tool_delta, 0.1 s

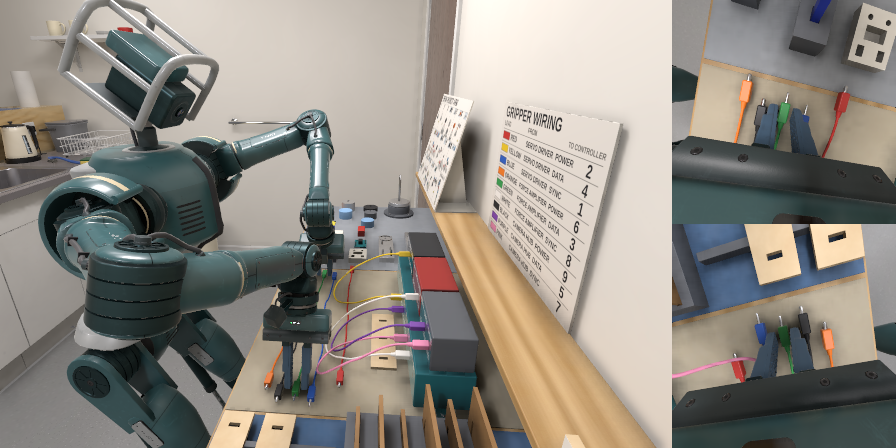R -73 486 515, -3 94 -33, -99 0 11, 18. L -37 486 914, 3 92 39, 100 0 -7, 18. Base. Camera 506, 0 36 93, 100 1 0

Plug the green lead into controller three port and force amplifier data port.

R498500506500500500500 L498501505500500500500 B500500500
